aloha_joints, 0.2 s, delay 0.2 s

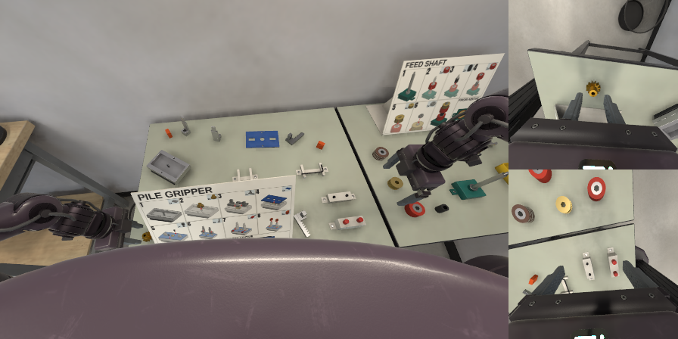R joints 120 89 -131 113 -80 -3 -157, 360 -422 193, 0 1 -100, -100 0 0, 110. L joints 74 98 -120 118 -43 -6 19, 249 379 61, 3 -21 -98, 99 15 0, 40. Torso joints 849. Base. Camera 119 -1 722, 48 -1 -88, -1 -100 0
[1.295, 1.719, -2.086, 2.054, -0.754, -0.100, 0.339, 0.36, 2.097, 1.547, -2.285, 1.971, -1.390, -0.057, -2.732, 1.00, 0.849, 0.000, 0.000, 0.000]

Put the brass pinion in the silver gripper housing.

[1.279, 1.690, -2.103, 2.034, -0.718, -0.103, 0.341, 0.36, 2.097, 1.546, -2.286, 1.971, -1.390, -0.057, -2.732, 1.00, 0.849, 0.000, 0.000, 0.000]
